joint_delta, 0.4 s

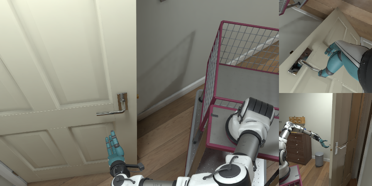R joints 14 62 -58 92 -21 55 -71, 471 -663 991, -85 -48 22, -19 -10 -98, 70, tips 15 5 124, 21 89 125, 4 89 125, -12 90 122. Camera 922 -460 2131, -51 -11 -85, -21 98 1

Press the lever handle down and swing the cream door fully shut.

R516492495504491485491490t500505500i500495500m500495500r500495500
